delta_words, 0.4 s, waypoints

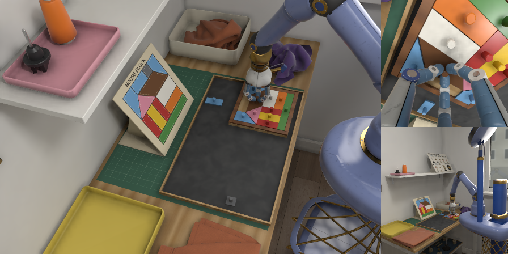R 159 1053 993, 0 100 0, -27 0 -96, 7, tips 0 -10 146, 10 6 146, -11 7 146. Base. Camera 1092, -6 77 64, 100 8 0

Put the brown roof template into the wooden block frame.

R right 0 cw 1 open 13t500492501i506504500m494503500 B500500500
